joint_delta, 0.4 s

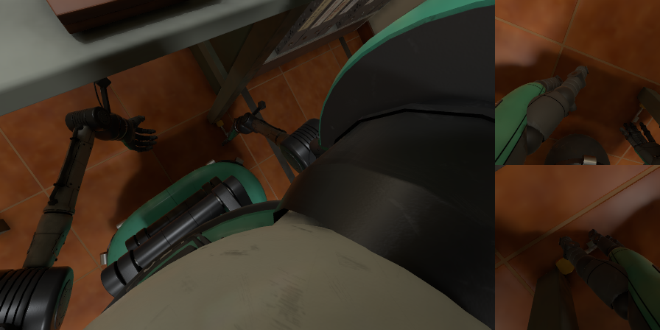R joints 23 14 -2 33 67 -22 108, 339 -331 80, 75 27 -61, -61 -12 -79, 49, tips 69 87 87, 34 145 95, 5 159 95, -23 147 95, -49 123 84. L joints 39 2 -43 62 38 -67 85, 386 -91 253, -49 -76 -42, -23 -36 91, 0, tips 65 -96 79, 23 -80 105, 5 -84 111, -13 -79 106, -32 -69 91. Torso joints 6. Base. Head -40 62. Camera 246 -42 949, -14 -30 -94, -55 -77 33

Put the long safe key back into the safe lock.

R479508487542482501540496t500500501i500501499m504493509r500501498l500502498 L500500500499500501499500i500500500m500500500r500500500l500500501 B500500500 E499500
